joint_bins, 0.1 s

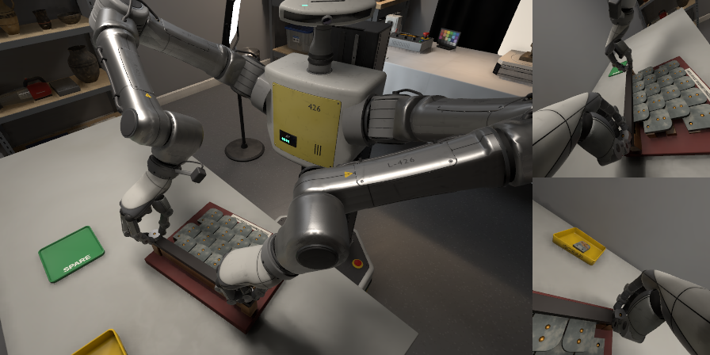R joints 123 46 -109 103 -97 67 -80, 600 -65 80, 0 -1 -100, 96 -29 0, 13, tips 16 37 133, 25 64 134, 6 67 135, -11 47 60. L joints 116 76 -112 123 114 -32 -5, 580 189 81, -1 0 -100, -49 87 0, 10, tips 17 -38 132, 26 -66 135, 6 -63 134, -11 -46 60. Torso joints 557. Base. Camera 771 408 589, -58 -50 -64, -63 78 -4

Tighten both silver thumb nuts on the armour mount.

128 127 128 127 129 130 131 0 128 130 127 127 127 127 128 127 128 128 128 128 119 127 140 121 142 118 103 1 127 129 129 128 127 128 128 128 128 128 128 128 128 128 128 128
